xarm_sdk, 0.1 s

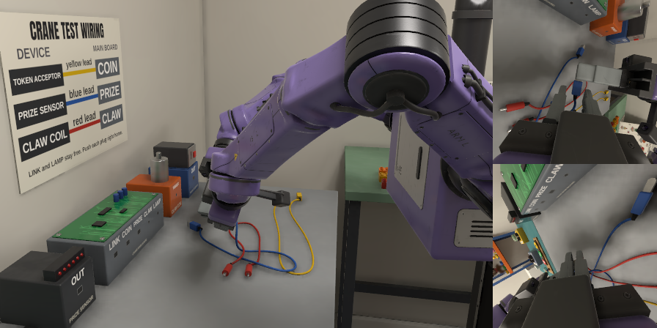R 514 -15 84, 24 66 -71, -25 -66 -71, 7. L 475 14 86, 17 -74 -65, -24 -67 70, 32. Base. Camera 378 843 433, 6 -96 -28, -100 -7 0
right.set_servo_cartesian([513.7, -14.9, 83.8, -135.1, 0.1, -20.3])
right.set_gripper_position(62)
left.set_servo_cartesian([475.2, 13.7, 85.7, 132.6, -17.1, -2.2])
left.set_gripper_position(289)
base.move(0.0, 0.0, 0.0)

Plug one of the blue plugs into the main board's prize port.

right.set_servo_cartesian([513.7, -14.9, 83.6, -135.1, 0.1, -20.3])
right.set_gripper_position(0)
left.set_servo_cartesian([476.4, 7.0, 79.4, 132.5, -17.2, -2.0])
base.move(0.1, 0.0, 0.0)
